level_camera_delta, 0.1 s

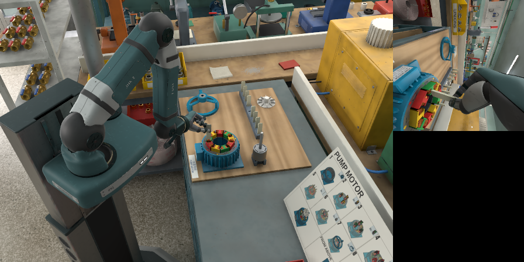R 11 931 1022, 79 61 10, -4 -11 99, 0, tips 17 38 124, 17 52 125, 6 45 62. Base. Camera 1113, -2 68 73, 100 4 0

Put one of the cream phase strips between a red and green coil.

R500500500t500509497i501491497m500500500 B500500500
